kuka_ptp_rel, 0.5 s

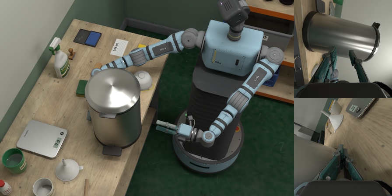R joints 33 57 34 110 -57 -21, 512 -600 41, 90 17 -40, -23 -59 -77, 0. L joints 70 -23 18 83 -70 12, 518 -223 186, -3 -100 0, 22 -1 97, 36. Torso joints 317. Camera 1411 8 1823, -52 -17 -84, -31 95 0

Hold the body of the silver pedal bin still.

R: PTP_REL {A1 -1.92, A2 -1.85, A3 5.66, A4 -0.17, A5 0.95, A6 3.83}
R: GRIP(0.1)
L: PTP_REL {A1 -1.05, A2 -0.14, A3 2.21, A4 -0.87, A5 -0.21, A6 1.26}
